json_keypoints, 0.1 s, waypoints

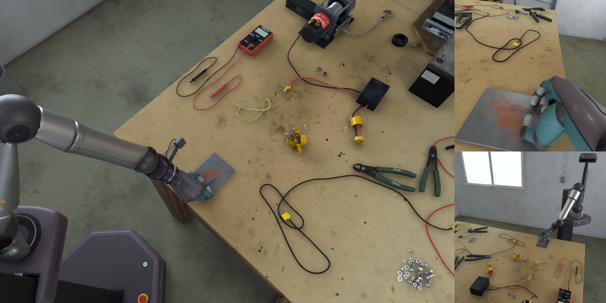R 228 -530 3, 30 -41 -86, -80 -60 1, 9, tips 18 30 106, 18 64 108, 6 43 74, -10 40 66, -21 39 60. Camera -154 -597 1036, 44 -1 -90, -4 -100 -1
{"arm": {"points": [191.7, -480.3, 106.5, 239.3, -521.4, 3.3, 216.2, -538.7, 3.6], "thumb": [17.7, 29.8, 106.2], "index": [17.6, 64.3, 107.8], "middle": [6.2, 43.1, 73.6], "ring": [-9.8, 39.9, 66.5], "little": [-21.4, 38.7, 59.5]}}

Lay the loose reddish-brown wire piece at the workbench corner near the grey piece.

{"arm": {"points": [191.8, -480.5, 103.7, 239.7, -521.9, 0.7, 216.5, -539.1, 0.9], "thumb": [17.7, 29.5, 107.0], "index": [17.2, 64.8, 108.1], "middle": [6.2, 43.4, 73.0], "ring": [-9.8, 39.8, 66.5], "little": [-21.2, 38.7, 59.5]}}
